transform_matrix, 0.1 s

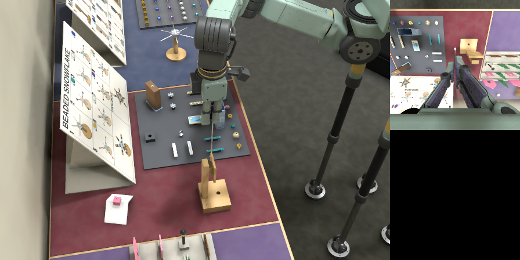R 707 240 248, 0 -1 -100, 1 100 -1, 2. Base. Camera 878 1019 1110, -11 -65 -75, -98 17 0
matrix: -1.000 0.005 0.005 0.707 0.005 1.000 -0.006 0.240 -0.005 -0.006 -1.000 0.248; gripper: 0.002
base: 0.000 0.000 0.000

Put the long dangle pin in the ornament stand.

matrix: -1.000 0.005 0.001 0.699 0.005 1.000 -0.002 0.281 -0.001 -0.002 -1.000 0.234; gripper: 0.000
